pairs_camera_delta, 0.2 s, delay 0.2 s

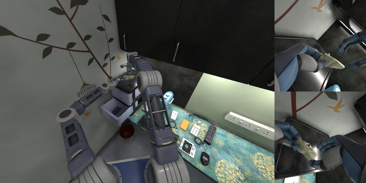R -77 -170 861, 0 75 66, -28 -63 72, 38, tips 12 14 104, 18 65 105, 3 65 105, -11 65 102. L -123 -125 886, 96 -17 20, 26 50 -83, 0, tips 14 -38 102, 18 -50 106, 3 -47 105, -11 -43 102. Camera 999, 0 -76 -65

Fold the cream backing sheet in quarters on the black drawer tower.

R: position x=-4 y=+0 z=+2 rotation rx=+0.0 ry=-1.4 rz=-1.3 grip=+8 thumb thumb_x=+0 thumb_y=-4 thumb_z=+0 index index_x=+0 index_y=+3 index_z=+0 middle middle_x=+0 middle_y=+4 middle_z=+0 ring ring_x=+0 ring_y=+4 ring_z=+0 | L: position x=+0 y=+0 z=+1 rotation rx=+7.4 ry=-1.4 rz=+1.6 thumb thumb_x=+1 thumb_y=-13 thumb_z=-6 index index_x=-1 index_y=+11 index_z=-5 middle middle_x=+0 middle_y=+3 middle_z=-1 ring ring_x=+0 ring_y=+0 ring_z=+0
